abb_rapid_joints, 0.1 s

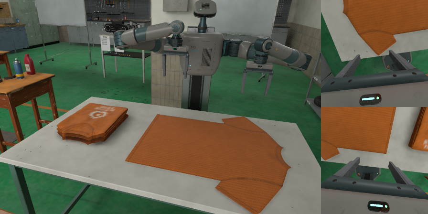R joints 102 38 -78 116 -73 103 -88, 504 -163 272, -1 0 -100, -19 -98 0, 112. L joints 83 53 -66 118 95 -109 55, 518 286 199, 0 0 -100, -19 -98 0, 112. Torso joints 654. Base. Camera 1740 -118 627, -91 -9 -41, -11 99 1
T_ROB_R: MoveAbsJ [102.0,38.3,-78.3,116.2,-72.8,102.9,-88.3], vmax, fine, tool0;
T_ROB_R: g_MoveTo 112.0;
T_ROB_L: MoveAbsJ [83.2,52.5,-65.5,118.3,95.4,-108.8,55.0], vmax, fine, tool0;
T_ROB_L: g_MoveTo 112.0;
Set_torso [654.5];
Set_base [0.0,0.0,0.0];

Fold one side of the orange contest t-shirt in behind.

T_ROB_R: MoveAbsJ [102.0,41.0,-81.7,118.0,-74.6,99.8,-81.6], vmax, fine, tool0;
T_ROB_R: g_MoveTo 106.0;
T_ROB_L: MoveAbsJ [84.8,53.7,-70.2,120.3,95.3,-105.2,47.3], vmax, fine, tool0;
T_ROB_L: g_MoveTo 106.0;
